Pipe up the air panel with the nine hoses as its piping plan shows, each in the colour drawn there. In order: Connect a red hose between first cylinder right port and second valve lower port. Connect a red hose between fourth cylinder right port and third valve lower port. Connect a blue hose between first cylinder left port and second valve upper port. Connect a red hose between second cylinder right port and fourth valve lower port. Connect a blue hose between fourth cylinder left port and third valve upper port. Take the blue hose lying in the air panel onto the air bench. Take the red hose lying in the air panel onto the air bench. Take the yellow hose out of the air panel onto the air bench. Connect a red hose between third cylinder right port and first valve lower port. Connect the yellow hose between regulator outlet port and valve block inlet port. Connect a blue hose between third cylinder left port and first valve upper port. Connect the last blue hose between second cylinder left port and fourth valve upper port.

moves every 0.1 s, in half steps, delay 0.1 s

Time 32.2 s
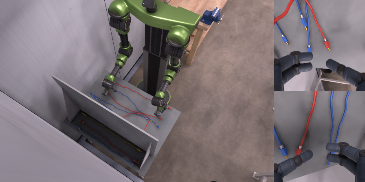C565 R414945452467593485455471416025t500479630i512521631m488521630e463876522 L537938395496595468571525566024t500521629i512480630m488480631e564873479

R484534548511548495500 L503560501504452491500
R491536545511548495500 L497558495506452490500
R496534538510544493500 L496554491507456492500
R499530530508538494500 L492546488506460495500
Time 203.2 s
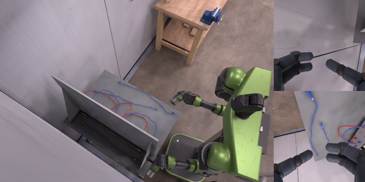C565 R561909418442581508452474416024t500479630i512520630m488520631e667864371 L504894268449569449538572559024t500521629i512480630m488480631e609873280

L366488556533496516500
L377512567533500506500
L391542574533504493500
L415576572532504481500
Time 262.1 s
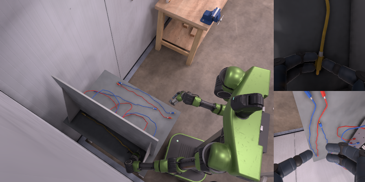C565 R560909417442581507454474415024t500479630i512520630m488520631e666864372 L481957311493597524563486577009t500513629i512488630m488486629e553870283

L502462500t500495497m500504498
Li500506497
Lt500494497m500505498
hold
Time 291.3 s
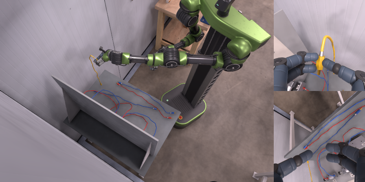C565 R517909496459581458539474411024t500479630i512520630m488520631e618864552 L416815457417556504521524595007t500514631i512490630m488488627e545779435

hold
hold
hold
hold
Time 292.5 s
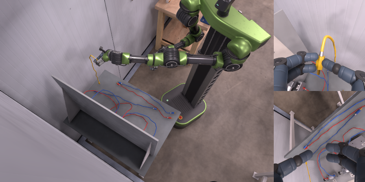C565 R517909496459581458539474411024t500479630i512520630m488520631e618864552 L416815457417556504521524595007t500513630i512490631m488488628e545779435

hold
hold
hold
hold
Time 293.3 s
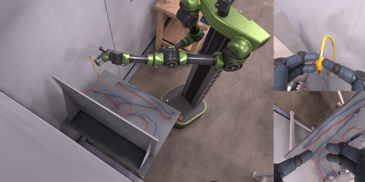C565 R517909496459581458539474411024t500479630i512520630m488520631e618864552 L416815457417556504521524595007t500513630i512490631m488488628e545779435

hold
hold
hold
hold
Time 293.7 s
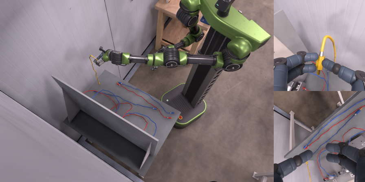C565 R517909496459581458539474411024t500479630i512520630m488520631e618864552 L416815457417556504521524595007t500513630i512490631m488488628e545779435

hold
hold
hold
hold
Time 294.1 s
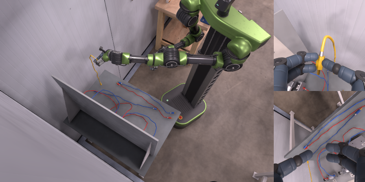C565 R517909496459581458539474411024t500479630i512520630m488520631e618864552 L416815457417556504521524595007t500513630i512490631m488488628e545779435

hold
hold
hold
hold
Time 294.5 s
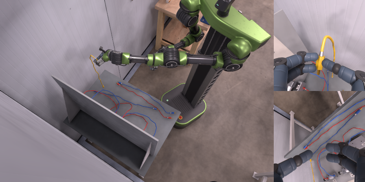C565 R517909496459581458539474411024t500479630i512520630m488520631e618864552 L416815457417556504521524595007t500513630i512490631m488488628e545779435

hold
hold
hold
hold
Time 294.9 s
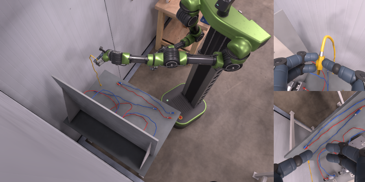C565 R517909496459581458539474411024t500479630i512520630m488520631e618864552 L416815457417556504521524595007t500513630i512490631m488488628e545779435

hold
hold
hold
hold
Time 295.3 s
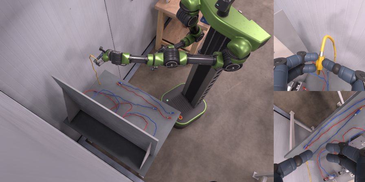C565 R517909496459581458539474411024t500479630i512520630m488520631e618864552 L416815457417556504521524595007t500513630i512490631m488488628e545779435

hold
hold
hold
hold
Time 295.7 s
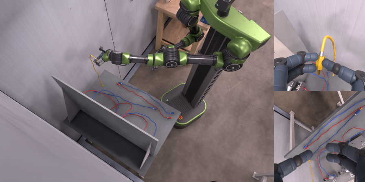C565 R517909496459581458539474411024t500479630i512520630m488520631e618864552 L416815457417556504521524595007t500513630i512490631m488488628e545779435

hold
hold
hold
hold
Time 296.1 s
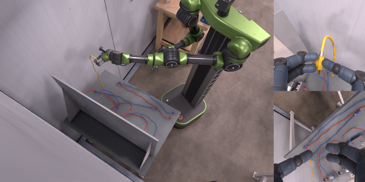C565 R517909496459581458539474411024t500479630i512520630m488520631e618864552 L416815457417556504521524595007t500513630i512490631m488488628e545779435

hold
hold
hold
hold
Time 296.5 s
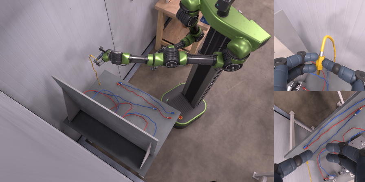C565 R517909496459581458539474411024t500479630i512520630m488520631e618864552 L416815457417556504521524595007t500513630i512490631m488488628e545779435

hold
hold
hold
hold
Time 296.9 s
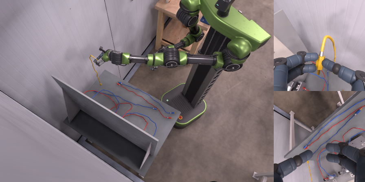C565 R517909496459581458539474411024t500479630i512520630m488520631e618864552 L416815457417556504521524595007t500513630i512490631m488488628e545779435

hold
hold
hold
hold
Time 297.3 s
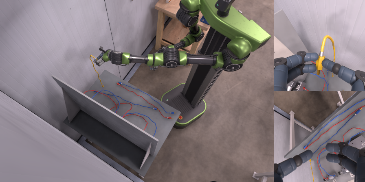C565 R517909496459581458539474411024t500479630i512520630m488520631e618864552 L416815457417556504521524595007t500513630i512490631m488488628e545779435

hold
hold
hold
hold
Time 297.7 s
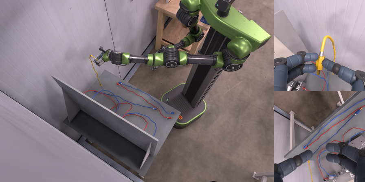C565 R517909496459581458539474411024t500479630i512520630m488520631e618864552 L416815457417556504521524595007t500513630i512490631m488488628e545779435

hold
hold
hold
hold
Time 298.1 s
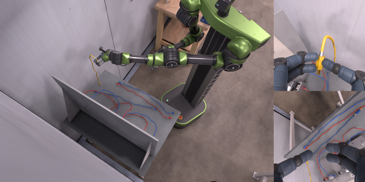C565 R517909496459581458539474411024t500479630i512520630m488520631e618864552 L416815457417556504521524595007t500513630i512490631m488488628e545779435

hold
hold
hold
hold
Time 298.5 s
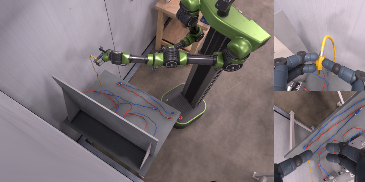C565 R517909496459581458539474411024t500479630i512520630m488520631e618864552 L416815457417556504521524595007t500513630i512490631m488488628e545779435

hold
hold
hold
hold
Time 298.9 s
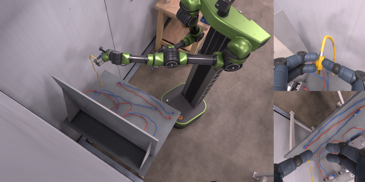C565 R517909496459581458539474411024t500479630i512520630m488520631e618864552 L416815457417556504521524595007t500513630i512490631m488488628e545779435

hold
hold
hold
Re498500499 L507498501e500514500
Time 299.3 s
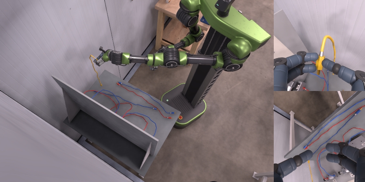C565 R517909496459581458539474411024t500479630i512520630m488520631e618864552 L416815457417556504521524595007t500513630i512490631m488488628e545779435

L511504509e500570503
L521510519
L526514526
L525512523
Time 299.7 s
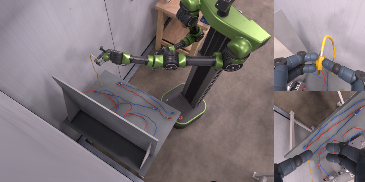C565 R517909496459581458539474411024t500479630i512520630m488520631e618864552 L417816458417556505521524595007t500513630i512490631m488488628e545787436

L519506515
L514502508
L511500506
L509502507t500485491
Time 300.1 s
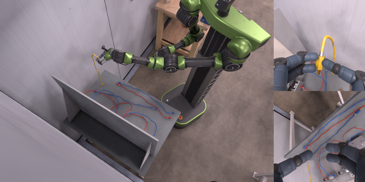C565 R517909496459581458539474411024t500479630i512520630m488520631e618864552 L419818461417555504521524595007t500513630i512490631m488488628e547798438

L516510512498500499500t500482489i500516488m500514491
L526520518497498500500t500480487i500517487m500516490
L535528520496496502500t500480486i500519486m500517489
L540532511495492503500m500517488
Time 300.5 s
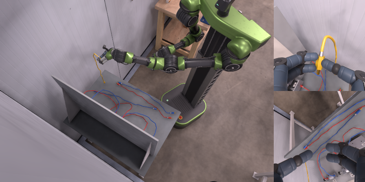C565 R516909496459581458539474411024t500479630i512520630m488520631e618864552 L421820463417556504521525595006t500512629i512489631m488487629e548802439

L538526497493490505500t500482489i500520485m500518487
L538524487493490505500i500520484
L539520480495492503500
L541520477495492503500
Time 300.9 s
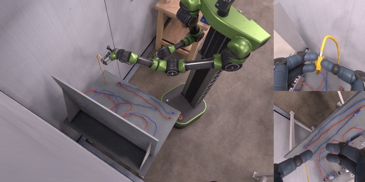C565 R517909496459581458539474411024t500479630i512520630m488520631e618864552 L427825463416554497515529594005t500511628i512489631m488487629e553819441

L545520472495492503500
L551520469495492503500t500483490m500518486
L559520465495492503500
L567520461495492503500
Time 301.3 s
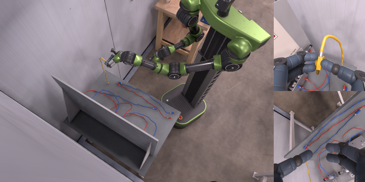C565 R516909496459581458539474411024t500479630i512520630m488520631e618864552 L433828459415552493511532594005t500511628i512489631m488487629e557827440

L575522455495492503500
L582524448
L588526445496494502500
L594530439496494499500
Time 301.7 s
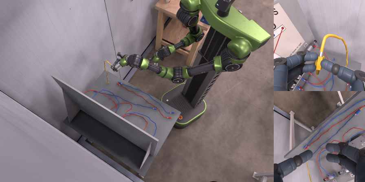C565 R517909496459581458539474411024t500479630i512520630m488520631e618864552 L444832451415551488507534594005t500511628i512489631m488487629e565839438

L598534438495494496500t500484491m500519485
L602540436497494495500
L604546434496494492500
L606554434496494492500
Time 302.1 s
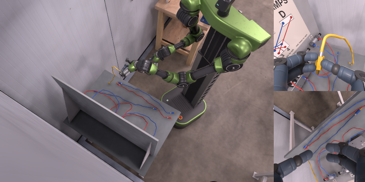C565 R517909496459581458539474411024t500479630i512520630m488520631e618864552 L460838442416552484505536593005t500511628i512489631m488487629e575851434

L608558432496496489500
L608564432496496489500
L608568432496496486500
L608574432497498485500
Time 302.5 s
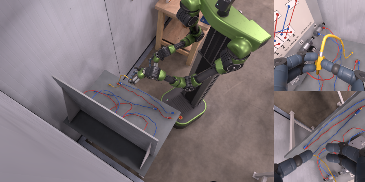C565 R517909496459581458539474411024t500479630i512520630m488520631e618864552 L476847431419556481505538592005t500511628i512489631m488487629e587860430

L605578433497498485500t500484492i500520483m500519484
L602582433498498483500
L599586436498498483500
L598590438498498480500
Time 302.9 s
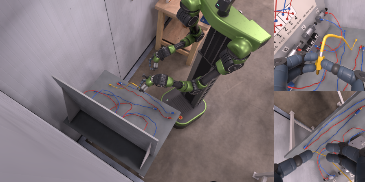C565 R517909496459581458539474411024t500479630i512520630m488520631e618864552 L493860420424562480507539592005t500511628i512489631m488487629e601868427

L597592439498500480500t500487494i500519484m500518485
L596596441498500480500t500489496i500517485m500517486
L592598443499500479500t500491498i500516487m500515488
L589602446499500479500t500490497
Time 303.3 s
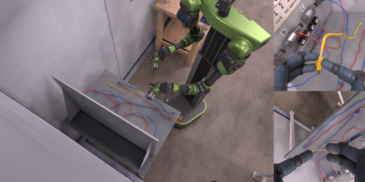C565 R517909496459581458539474411024t500479630i512520630m488520631e618864552 L508875410431569479511539591006t500512630i512489631m488488629e614873426

L586604446500500477500t500487494m500515488
L582608448500500477500t500486492i500515488m500513489
L580610451502502476500t500485491m500513490
L576612453500502474500i500514489
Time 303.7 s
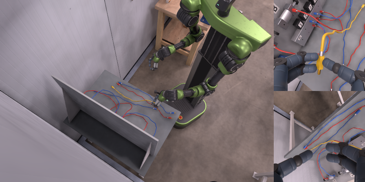C565 R517909496459581458539474411024t500479630i512520630m488520631e618864552 L521892402440577479516537591008t500514632i512490630m488489627e625875427

L573612453501502473500t500484491i500515489
L570614456503502474500
L566614458503502474500
L562614460503500474500t500482489i500516488m500514490
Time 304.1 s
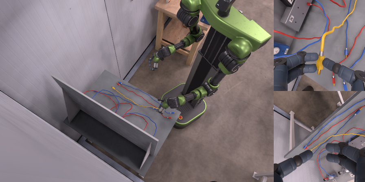C565 R517909496459581458539474411024t500479630i512520630m488520631e618864552 L534913393452586481523533592008t500514632i512490630m488489627e631876428

L560612463503500474500t500480486i500518486m500516488
L556608465504502475500t500478485i500519486
L552606467504502475500
L546602471506502477500
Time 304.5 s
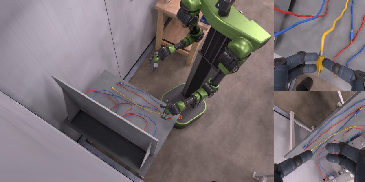C565 R517909496459581458539474411024t500479630i512520630m488520631e618864552 L542929388463591483528528592007t500513631i512490630m488488627e631876428

L541598474506500477500t500480486i500519485m500517487
L537594476506500477500
L535588479507500478500
L529580482508502481500
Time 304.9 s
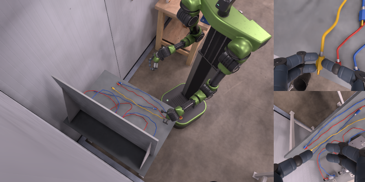C565 R517909496459581458539474411024t500479630i512520630m488520631e618864552 L549945384475596487531521593006t500512629i512489631m488488628e627875425

L524574486508502481500t500482489
L518564487508502483500
L516554490508500483500t500483491i500520484m500519485
L511540493510500487500
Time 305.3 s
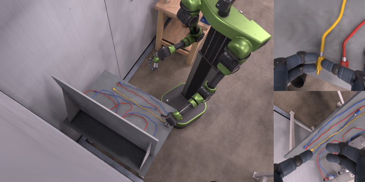C565 R517909496459581458539474411024t500479630i512520630m488520631e618864552 L553957381485599492534513593006t500511628i512489631m488488629e621873420

L508528496509500489500
L504516498t500485493i500518485m500517486
Lt500489496i500516488m500515488
L504506501t500488495i500518486m500517486
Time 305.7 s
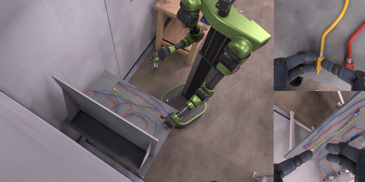C565 R517909496459581458539474411024t500479630i512520630m488520631e618864552 L554961380490599496534507594005t500511628i512489631m488487629e616871415

Lt500485494i500519485m500518485
Lt500484492i500520484m500519484
hold
hold
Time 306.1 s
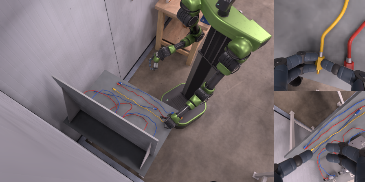C565 R517909496459581458539474411024t500479630i512520630m488520631e618864552 L554961380491599496535507594005t500511628i512489631m488488629e616871415

Lt500485493m500519483
hold
L502500501500500500500
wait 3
L502498501
